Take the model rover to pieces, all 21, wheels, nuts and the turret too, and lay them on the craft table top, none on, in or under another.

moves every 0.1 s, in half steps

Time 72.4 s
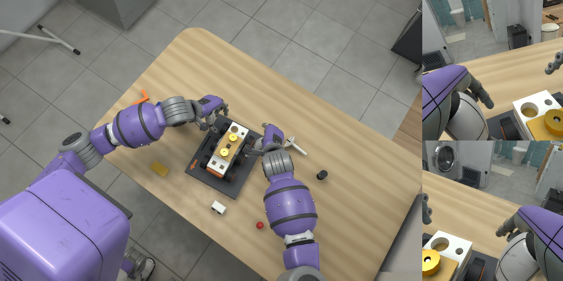C570 R539743339467593519550500587072t515488623i516606624m506544574r490540566e550689234 L510742355532593482451500413034t515487625i515420625m506456574r490460566e412716321

R495514503499500498500t500515502i500489502 L503514498499500498500
R492520506498500497500t499515501i499489501 L505522497498500497500
R491524504498500497500t499512500i499488500 L506524498498500497500
R492522503498500497500t500510500i500488500 L508522497498500497500
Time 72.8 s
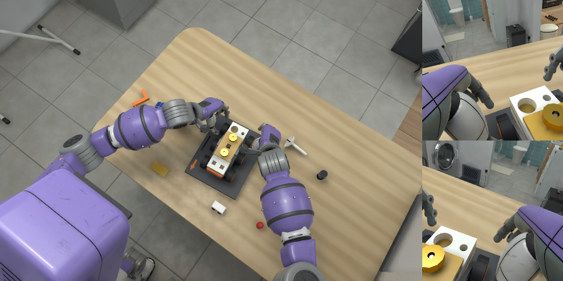C570 R537746340469593518550500587050t515503625i515594625m506544574r490540566e549689236 L511746355534592481451500413034t515487625i515420625m506456574r490460566e412718319

R492520503t500505500i500488500 L507520495498500497500
R493516505498500497500t500505500i500495500 L505516497
R495512503i500496500 L503512498499498498500
R497510502t500503500 L505510497
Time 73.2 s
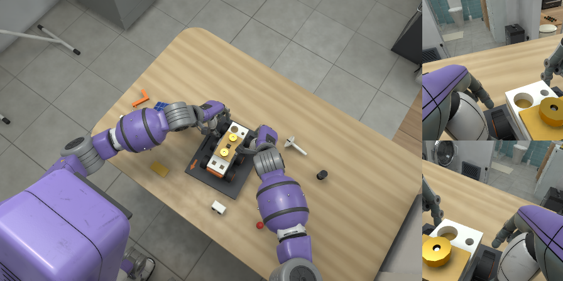C570 R536750341471594517549500587036t515512625i515582625m506544574r490540566e548691238 L513750354535591480451500413034t515487625i515420625m506456574r490460566e413719318

R498510501i500496500 L505510497
R498508501t501511499i501487499m500500498r500500498 L503510498
R498506501t500501500i500497500m501500500r500500501 L502508499
R497504502i500504500m500500501r500500501 L502504499
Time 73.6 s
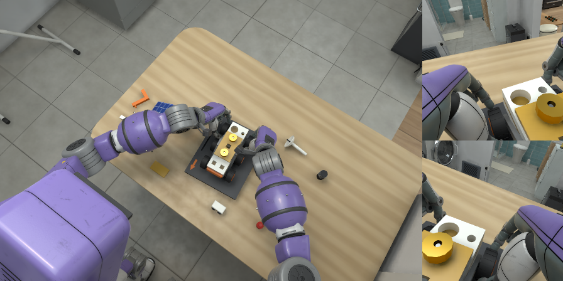C570 R536752341471594517550500587026t515518624i516573625m506544573r490540565e547692238 L513752353536591480451500413034t515487625i515420625m506456574r490460566e413720317

R498504501t500495500r500500501 L502504499
Rt500499500i499493500 Lt500494500i500506500
R500502500501500502500i499488500 Lt500489500i500511500
Ri500488500 L500500500501502502500t500488500i500512500
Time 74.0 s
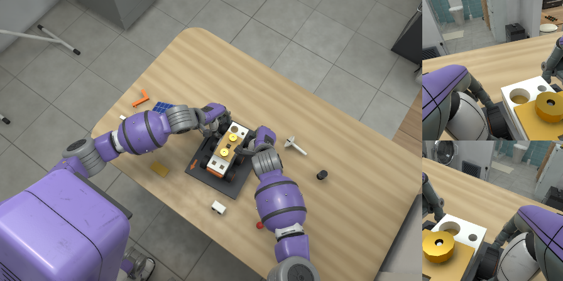C570 R535752341470594517550500587029t515514625i514573626m506544574r490540566e547692238 L514752353536591480451500413026t515482625i515425626m506456574r490460566e414720317

R499500498501500502500t500508499i501496499m500500499 L500500500502502503500t500495500i500502500
R499500498502500503500t501519497i502487496m500500497r500500497 L500500500502500503500t501490498i502511498m500500499r500500499
Rt502528493i504477492 Lt502479494i503521494m500500497r500500497
R500500500501500502500t502527493i504474491m500500497r500500497 L500500500501500502500t502472491i504528490
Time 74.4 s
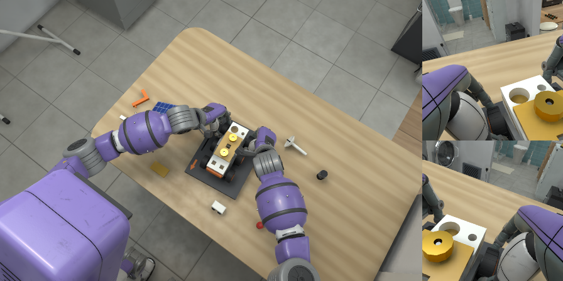C570 R535752341469593518550500587024t515519624i515571625m506544572r490540564e547693237 L514752353534592481451500413023t515480625i516427626m506456573r490460565e414720317

R500500500501500502500t502528493i504472491m500500497r500500497 L502500499502500503500i503528491m500500497r500500497
R502500499t501520496i502479494m500500497r500500497 L500500500t502470491i503529490m500500497r500500497
R505500497500498503500t501512498i501487497m500500497r500500497 L495500503i503529491m500500497
R511500495m500500497r500500497 L490498507m500500497r500500497
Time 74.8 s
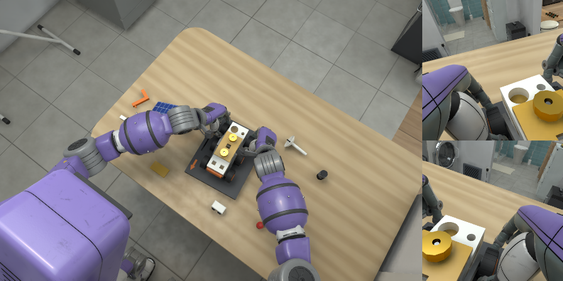C570 R535752341468593518550500587023t515519624i515571625m506544569r490540561e547693237 L513752353532593482451500413022t515480624i514428625m506456570r490460562e414720317

R514498492500500500500m500500497 L487500509
R516498491t499513498m500500497r500501497 L484500512m500500497r500499497
R517500490t498516497i502485497m500500497 L481500511
R517500490t497520496i502482496m500501498 L487498506t500473492i504525492m500500497r500499498
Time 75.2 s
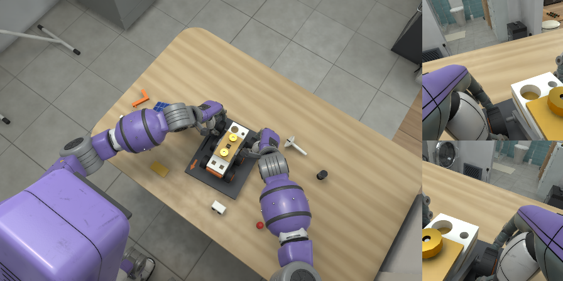C570 R538752339467593518549500587024t516518624i515571625m506544564r490541557e548693235 L510752355532593482451500413022t516480624i515429625m506456566r490459558e412720318

Rt500517497i502484496m500501498r500501499 Lt500482496i503517496m500500497r500499498
Rt501513498i501488497m500501499 Lt499486497i502513497m500499498
Rt502513498r500502499 Lt500486497r500499499
Lm500499499r500499499
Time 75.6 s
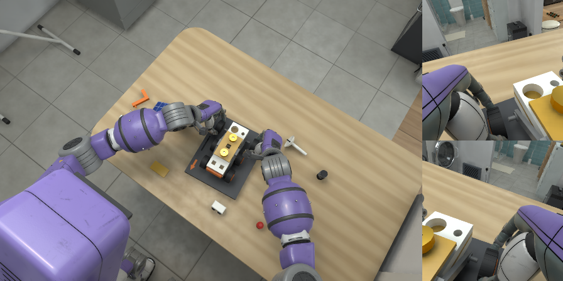C570 R539752339467593518549500587024t514518624i515571625m506545563r490543556e549693235 L510752356532593482451500413023t514480624i515428626m506456563r490458556e411720318

L500500500t502486498
R502496499 L500496500
R505484487 L497480500
R510470469 L496460498
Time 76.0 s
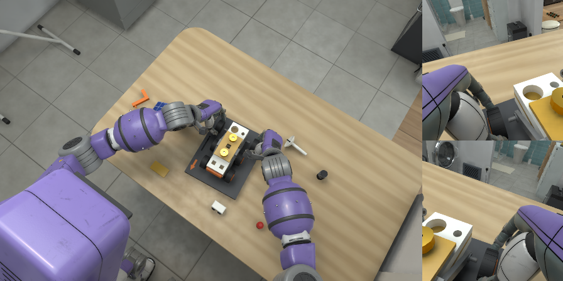C570 R539751338467593518549500587024t515518624i515571625m506545563r490544555e549692233 L510751356532593482451500413024t515481625i515428625m506455562r490457555e411719318

R518470438e531476439 L485442489500502500500
R525480411e534478413 L469432480500504500500
R529492396t502515497i502486497e530484400 L446450465500506500500t501484497i502515497
R530500393t502518497i502484496e523486393 L425474453498506501500t501481496i502518496
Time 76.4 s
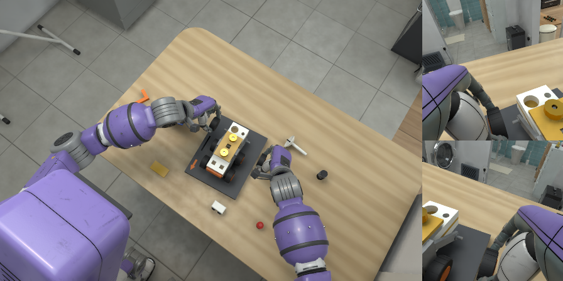C570 R545746321468593519550500587024t515518624i515571625m506545563r490544555e556688217 L503738351532593482449501414024t515481625i515428625m506455562r490457555e405717321

R530508393t502521496i502481495e515488396 L416492447498506501500t502478495i503521495
R529510396500502500500t502524495i503478494e506486401 L417498448t502475493i503524493e408498491
R532518392t502526493i503475492e500484402 L416510447498504501500t503472492i503526492
R531522398t502528492i504473491 L421522448498506501500t503470491i503528490
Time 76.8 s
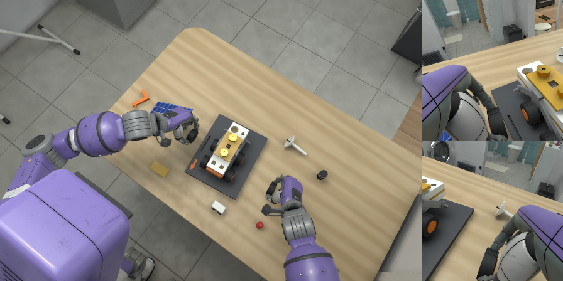C570 R550747301468593519551499586023t515519624i515571625m506545563r490544555e558685195 L487737342532593481447501415023t515480624i516428626m506455562r490457555e385717319

R525528414t502525494i503476493 L438550458497506500500
R520534435t502521495i504479494 L459572473497506500500
R512530462t501513497i502487497 L479572488t503474493i504525492
R506524481t501512498i502488498 L493556497498504501500t502482496i502517496
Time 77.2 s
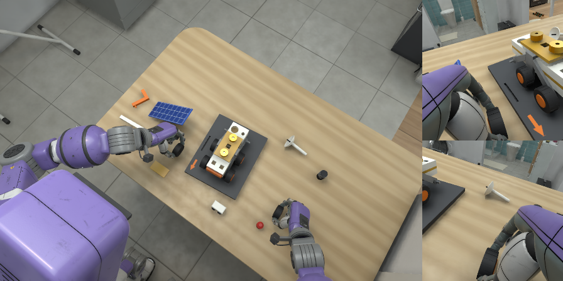C570 R556754284468593519550500586023t515519624i515571625m506545563r490544555e556683183 L475750334531593479443500418023t515480624i515429625m506455562r490457555e372718312

R503518493 L497540500t501486497i501513497
R500514497t500509498i501491498 L499526498
R500506500501500502500t500503499i500497499 L500518500
Rt500499500i500500499 L501510502t501489498i502511498
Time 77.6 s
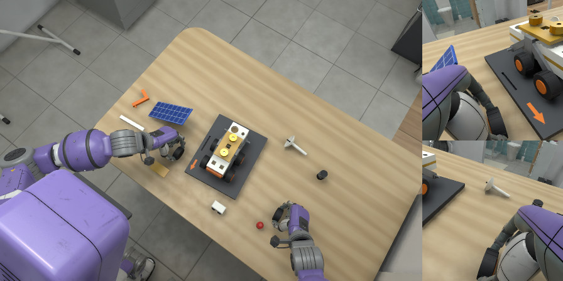C570 R556757283467593519550500586025t515518624i515572625m506545563r490544555e556684183 L475756334531593478442500418023t515480624i514428625m506455562r490457555e372720310

Rt500499500i500501500 L500506500503500500500t500496500i500504500
R500502500t500499500i500502500 L500504500t500501500i500499500
Rt500498500i500502500 L500504500501498502500t500501500i500499500
Rt500495500i500506500m500500502r500499502 Lt500501500i500498500
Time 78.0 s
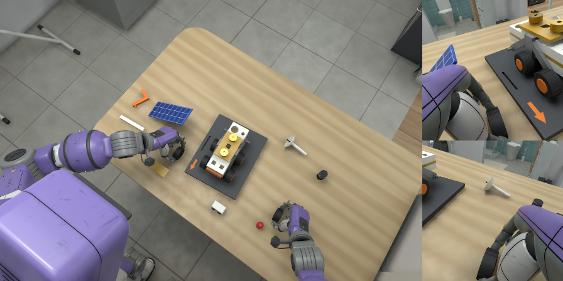C570 R556757282467592519550500586028t515516624i514574625m506545563r490544555e556684183 L475757334530593479442501418026t515482624i515426626m506455562r490457555e372721310

Rt500492500i501509500m500499506r500498506 Lt500502500i500498500
Rt500495500m500498507r500497506 Lt500505500i500495500m500501502r500501502
Rt500498500m500499507r500498507 Lt500508500i500492500m500501506r500501505
R500500500m500500505r500499505 Lt500506500r500502508
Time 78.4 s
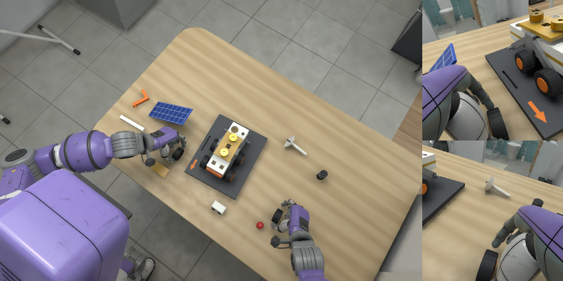C570 R556757283467592519550500586038t515510624i515583625m506543570r490540562e556684183 L475757334530593479443500418033t515487625i515421626m506456565r490458557e372721310

R500498500t500501500m500500504 L500498500t500503500m500500506r500502506
R499484508r500500502 L497482502m500500506r500501505
R495466521t500503500i500497500 L492460506t500497500i500502500m500500506r500500503
R480456544t500506500i500494500 L494436509500498500500t500495500i501503500
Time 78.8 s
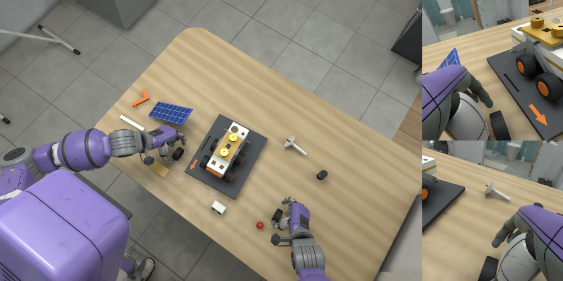C570 R556754285467592520550500586036t515511624i515582625m506543574r490540566e556684184 L474753334530593479443500418037t515489625i515418626m506456573r490460565e371719311

R466456566t500501500i500498500 L503420508500496500500t500486499i501512499m500500499r500500499
R456460580t500506500i500494500 L525420512498494501500t500499500i500502500m499500500r500500501
R449464587t500499500i500501500e508504577 L552428515498494501500i500498500m500500501
R449472587500498500500 L575458520500494500500
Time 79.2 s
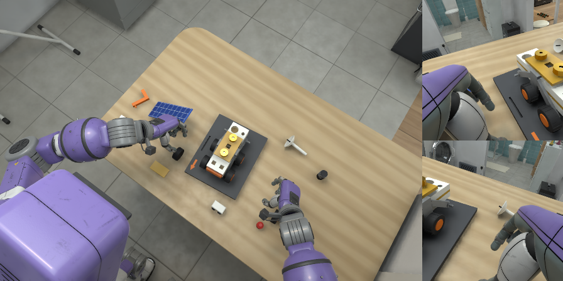C570 R546745300467592519550500586029t515516624i515577625m506543574r490540566e558685196 L479737337531593480446500416029t515484624i515422626m506456574r490460566e380717317

R446476587 L591482524500494500500e597506522
R447484581 L588508521500494500500e590506513
R446484582 L583522517502494499500
R454498567499500498500 L559536507
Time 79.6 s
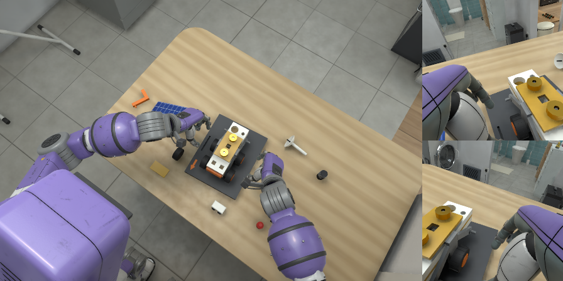C570 R536741317467592519550500587033t515513624i515579625m506543574r490540566e556687215 L496736341531593481449499414033t515486625i515420626m506456575r490460566e400718320

R467512543 L530538498500498497500
R479512522 L511528495
hold
L500504500
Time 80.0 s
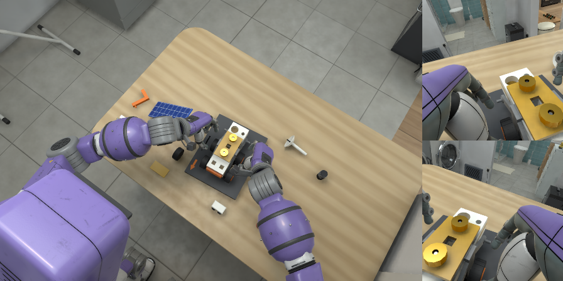C570 R530742325467593518549500587033t515513624i515579625m506543574r490540566e554689222 L502742341532593481450500413033t515486625i515420626m506456575r490460566e403721318

L500502500
hold
hold
R493522505499500498500 L505522497499500498500
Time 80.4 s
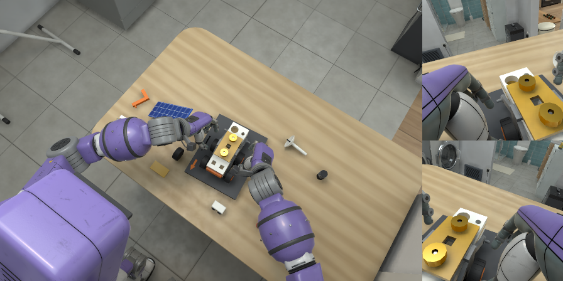C570 R530743325468593518549500587033t515513624i515579625m506543574r490540566e554689222 L502743341533593482450500413033t515486625i515420626m506456575r490460566e402721318

R486542508497502495500 L513542494497500495500
R483542507497502495500e489516520 L514544492497502495500
R487530506499502496500e493510515 L511532495498502497500
R492520506 L508520494
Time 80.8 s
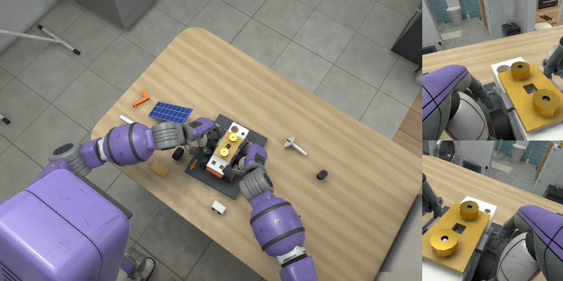C570 R527751326471594517551500586033t515513624i515579625m506543574r490540566e552692225 L505751339535591479450499414033t515486625i515420626m506456575r490460566e403724315

R497516502t500503500i500498500 L504514495t500497500i500503500
R498508501t500509500i500492500 L503506498t500491500i500508500
R500504500501500502500t500512500i500489500 L502504499501500502500t500488500i500512500
Rt500511500i500489500 Lt500488500i500511500
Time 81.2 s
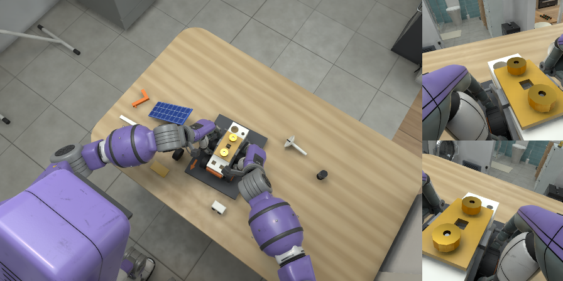C570 R527752327470594518551500586024t515519625i515574625m506543574r490540566e552694226 L506752339535592479450500414025t515481625i515426626m506456575r490460566e403725314

R503500500501500502500t500504499i500496499 L500500500502500503500t501494499i501506499m500500499r500500499
R500502500501500504500t501515497i502486497m500500498r500500497 Lt501484495i502517495m500500497r500500497
Rt502526493i503476493m500500497 L501500502502500503500t502473492i504527491
R502500499501500502500t502528492i503475492m500500497r500500497 Lt502472492m500500497r500500497
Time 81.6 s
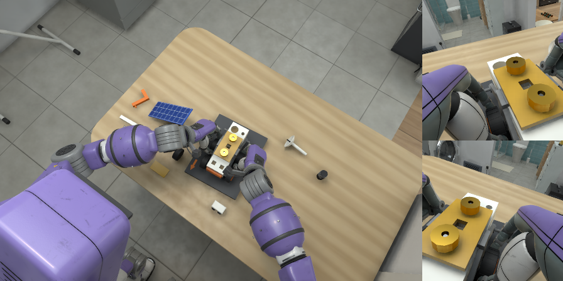C570 R527752327468593518551500586023t515520624i516573625m506543572r490540564e552694225 L506752339533592481450500414023t515480624i515427625m507456572r490460564e404725315

R502500499501500502500t502530491i503472491m500500497r500500497 L500500500501500502500t502470491i504528491m500500497r500500497
R504500499501500502500t502526493i503475493m500500497r500500497 L497500502i503528491m500500497
R509500496t501517497i502484497m500500497r500500497 L493500505t501478495i501521495m500500497r500500497
R514500492t502519496i503482496m500500497r500500497 L487500506t501477494i501523493m500500497
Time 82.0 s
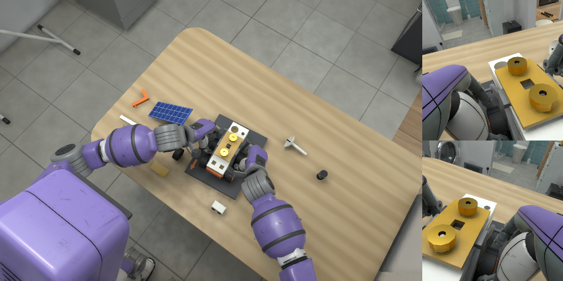C570 R527752326467593519550500586023t516520624i515572625m506543568r490540560e552694224 L505752339532593481450500414023t516480624i516427625m507456569r490459561e404724315

R516502491t501523494i503479494m500500497 L484500509t501474493i502526492m500500497r500499497
R519502489t500525493i503476493m500500497r500501498 L482500513t501471492i504529491m500500497r500499497
R511498492t500523494i502477494m500500497r500501498 L487496509t501474493i504525493m500500497
R508496497t501514497i501486497m500501498 Lt501483496i503517496m500500497r500499498
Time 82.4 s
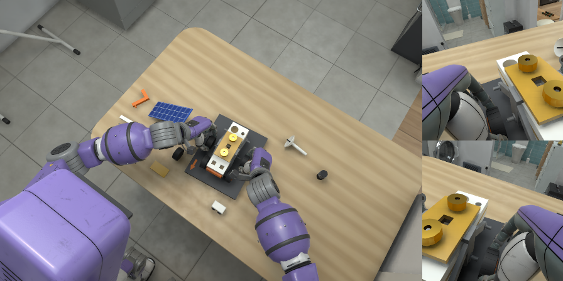C570 R531752324467593519551500586022t514521624i515573625m506543564r490541557e553693222 L502752341532593481450500414022t515479624i515428625m507456564r490458557e401724315

R503498500t502513497i501487497m500501498r500501499 Lt501487497i501513497m500499498
Rm500501499 Lr500499499
Rm500501499r499501499
R500498497 L499496498t501486498
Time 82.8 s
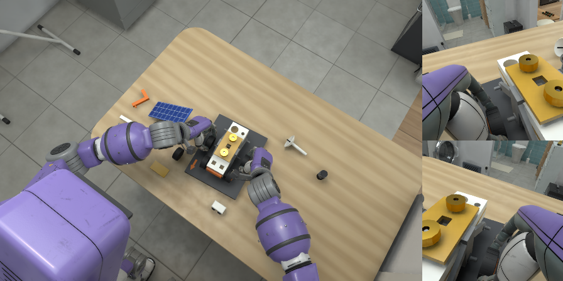C570 R531752324467593519551500586024t515520624i516573625m506545563r490542556e553693222 L502752341532593481450500414024t515480624i515427625m507455563r490457556e401724315

R499484488500496500500 L495480496
R498470477500490500500 L489464491
R496472459500480500500 L469456470500502500500e471486508
R494482443500470500500 L447460449500504500500e449488504
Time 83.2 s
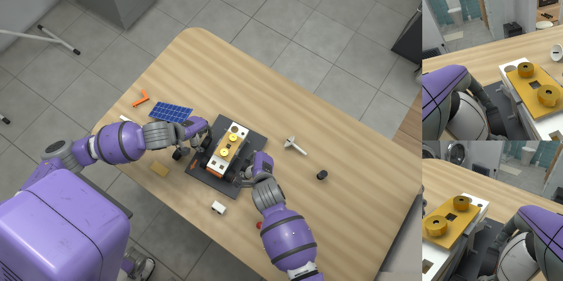C570 R530747318466593515541500591024t515520624i516573625m506545562r489543556e555690217 L497744337532593481449500414024t515480625i515427625m507455563r490457556e398722316

R493490434500466500500t501515497i501485497r500501500 L426472447500504500500t501484497i502515497
R492498430500464500500t501518496i501483496 L412486455500504500500t501481496i502518496
R492502433500464500500t501521495i502480495 L405496469498506501500t501478495i502520495
R490506431498462501500t502524494i503477494 L400500483t502476494i503523494
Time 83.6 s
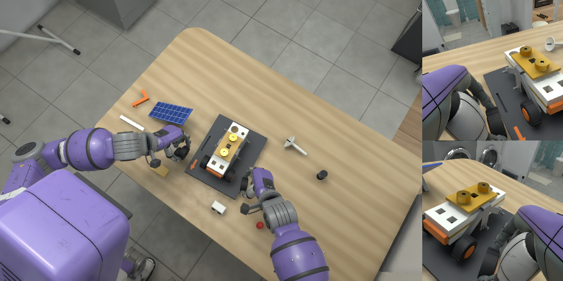C570 R529747303464593506516500599023t515520624i515572625m506545562r489543556e558686205 L478741329532593480446500416023t514480624i515428625m507455563r490457556e380720315

R492508433498462501500t502527493i504475492 L399504495498504501500t503473492i504526492
R493512431500464503500t502529492i504472491e500492458 L403510508498504501500t503471491i504528491
R493518434500464503500 L441528534500506500500t502474493i502525493
R492524437500464500500 L479546557500506500500t502484496i501517496r500499500
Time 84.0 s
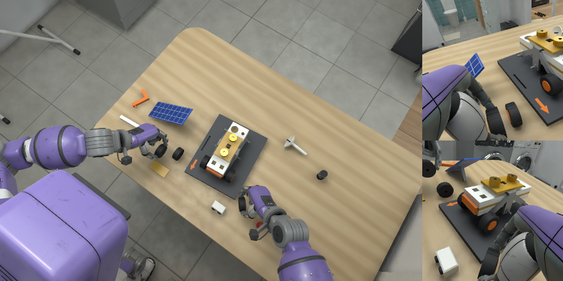C570 R527749288463593496489500599023t515520624i514572625m506545562r489543556e558685196 L462745333531593479443501418023t515479624i514428625m507455563r490457556e359709311

R495530447500468500500 L503556549t502481496i502519496
R497530461498476501500 L509550530t502478494i503522494
R497528475498486501500t502526493i504476493 L505540514t502475494i504525493
R498522487t501517496i503484496 L501528504t502478495i504522494
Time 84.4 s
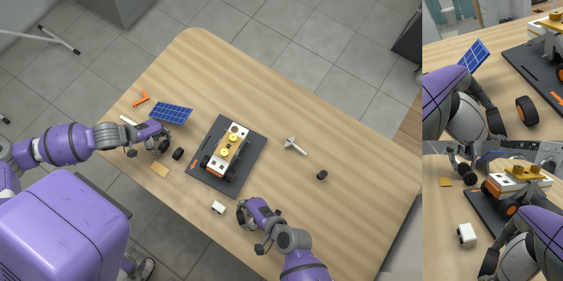C570 R526755280463593491475500597023t515520624i514572625m506545562r489543556e557687192 L463755339531593478443500418023t515479624i515428626m507455563r490456556e361712310

R498516494t501513498i502488498 L501518502500500500500t501486497i502514497m500500499
R500510497t501510498i502491498 L503510500t500490498i500510498
Rt500504500i500496500 L502504499501500502500t500497499i500504499m500499500
R502504499498500501500t499500500i499500500 L500504500t500499500i500499500m500500501
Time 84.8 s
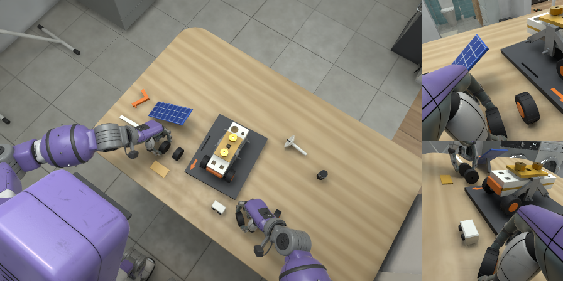C570 R526757280463593491475500597025t515519625i515573625m506545562r489543556e557688192 L463757339530593479443500418025t515481624i515426625m507455562r490456556e361713309

Rt499499500i499500500 L500502500501500502500t500501500
R500504500t500499500i500501500 L500502500t500501500i500499500
Rt500498500i500502500 Lt500502500i500498500
Rt500495500i500505500m500499502r500499502 Lt500505500i500495500m500501502r500501502
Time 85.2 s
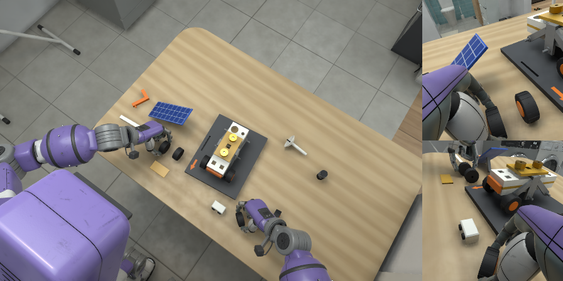C570 R526757280463592490475500597027t515517625i514575626m506545562r489543556e557688192 L463757339530593479443500418027t515483624i515425626m507455563r490456556e362713309

Rt500492500i500508500m500499506r500499505 Lt500509500i500492500m500501505r500502505
R503490500500502500500t500494500m500498507 L498492501t500506500m500500506r500501505
R510472503501506502500m500499507r500499505 L495478503m500500506r500501505e493480510
R513452505501514504500t500502500i500498500m500500506r501499505 L493458505499500498500t500497500i500502500m500500506r500501505
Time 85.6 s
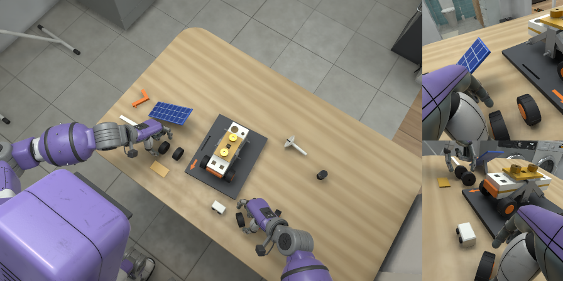C570 R527755280462592491477500597037t515511625i514582626m506543570r489542561e557687191 L463755339530593479443500418038t515490624i515417626m507456569r490458561e361712310

R512436506501526504500r501499504 L496438505497498495500
R506430513501534504500r500499503 L507426500497496495500m500500503r500501503
R500432524502538506500m500500501r500499502 L523426491497496495500
R496446540500538507500e505478507 L545440483495496493500
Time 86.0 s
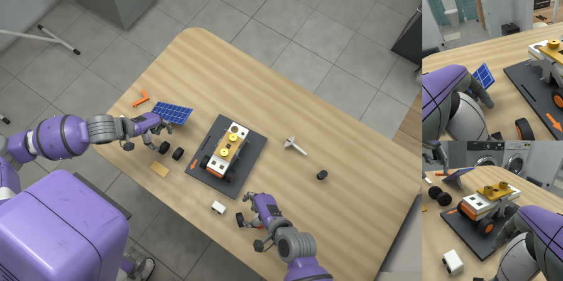C570 R528739284458590503503498600033t515513625i514580626m506543574r490540566e557682187 L466739338534591478445500417033t515486624i515420626m507456574r490460566e361708313

R495466555500536507500e507488527 L564464477495496493500
R496484567500536507500e507500544 L575486471495496493500
R494494571502538506500 L581496470495496493500
R492504569502538506500 L576510469495494493500
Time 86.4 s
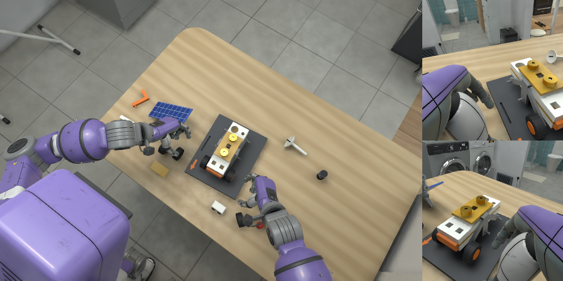C570 R527736299456588515530499596033t515513625i514580626m506543574r490540566e558681195 L482736332539589476448500415033t515486624i515420626m507456574r490460566e376716316

R490516566502536506500 L566524473495496493500
R488526555502534506500 L553532478498496494500
R484538536501526504500 L535534483
R485536518501516502500 L518528487
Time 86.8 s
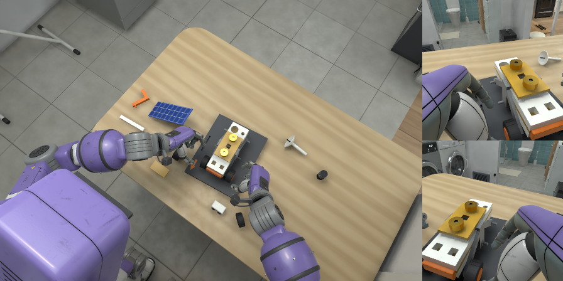C570 R524741309456587524548500588033t515513625i514580626m506543574r490540566e557687205 L492742328542587475450500414033t515486624i515420626m507456574r490460566e387724313

L507514495499500498500
R497506500
hold
hold
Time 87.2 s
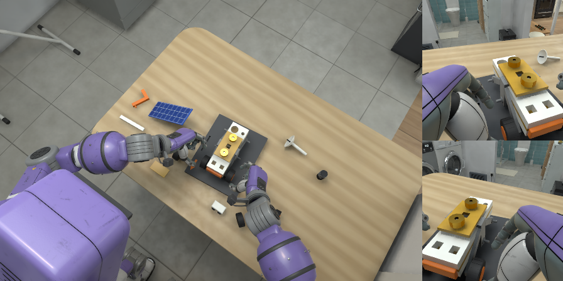C570 R523743310457587525550500586033t515513625i514580626m506543574r490540566e557689206 L493743327543587475450500414033t515486624i515420626m507456574r490460566e387724313

R490520507498500497500 L508520494499500498500
R482538513497500495500 L517540490497500495500
R479540512497500495500 L519542489497500495500
R487530509498500497500 L514528492499498496500
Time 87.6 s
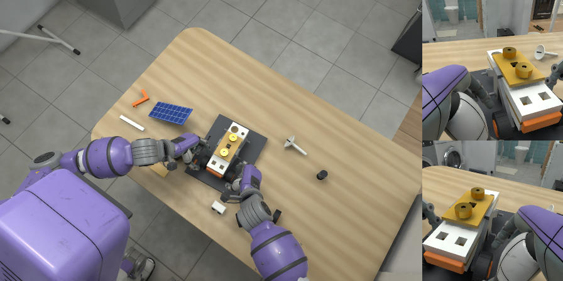C570 R520750312459588523550500587033t515513625i514580626m506543574r490540566e556693209 L496750326545585473450500414033t515486624i515420626m507456574r490460566e388728310

R489520505e496506515 L510518493
R494514502t500502500i500497500 L507514495t500498500i500503500
R498506501t500508500i500491500 L503506498500500500500t500492500i500508500
R500504500501500502500t500511500i500488500 Lt500489500i500512500
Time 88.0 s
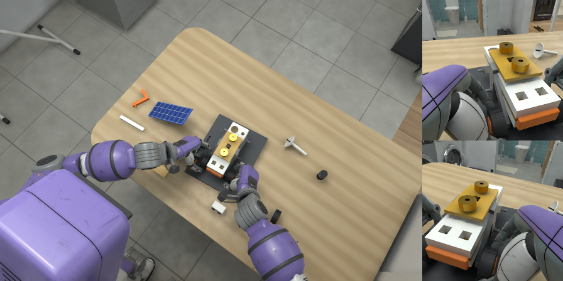C570 R519752312459588523550500587026t515517625i514574626m506543574r490540566e555694211 L497753325546585474450500413027t515482624i515425626m507456574r490460566e389729308

Rt500511500i500492500 L500498500501500502500t500489500i500512500
R500500500502500503500t500504499i501494499 L500498500502500503500t501496499i501505499
Rt501514497i503483496m500500498r500500498 Lt501486497i502515496m500500497r500500498
R501500502501500502500t502525493i504473491m500500497r500500497 L502500499501500504500t502475493i503525492r500500497
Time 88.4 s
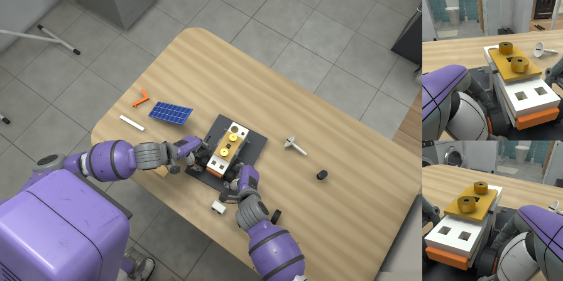C570 R519752312458587524550500587024t515519625i515572626m506543573r490540565e555695211 L497752325544586474450500413024t515481624i515428626m507456572r490460565e389729308

R500500500502500503500t502529492i504472491m500500497 Lt502472492i503527491m500500497
Rt502530491i504470490m500500497r500500497 L500500500501500502500t502470491i504529490m500500497r500500497
R503500498t502527493i504474492m500500497r500500497 L495500503m500500497r500500497
R507500495t501518496i503482496m500500497 L491498504m500500497e490490507
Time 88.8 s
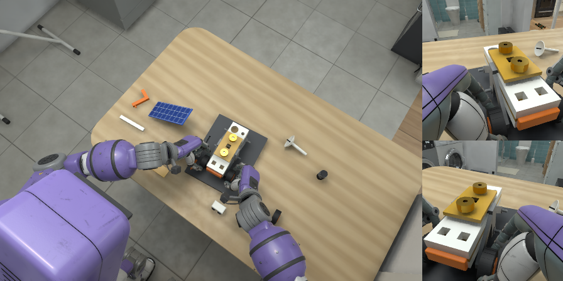C570 R519752312457586525550500587023t515519625i514572625m506543569r490540562e555695210 L497752325543587475450500413023t515480624i515428625m507456569r490460561e390729309

R513498494t501514497i503486497m500500497r500500497 L487498506t503474493i504526492m500500497r500500497
R516498491m500500497 L486500508t503473492i504528491m500500497
R517500490t501516497i502483496m500500497r500501497 L484500512t502471492i503529491m500500497r500499497
R516500488t500518496i501480495m500500497 L485498510t501474493i502526492m500500497
